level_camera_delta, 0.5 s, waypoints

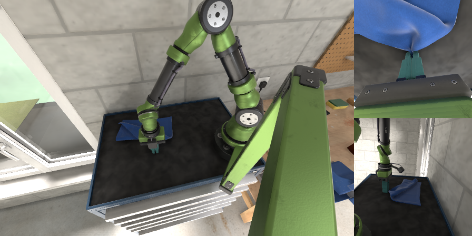R -95 533 325, 0 100 0, 99 0 13, 4. Camera 547, 0 72 69, 100 0 0

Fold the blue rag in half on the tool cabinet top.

R480450520499529500496
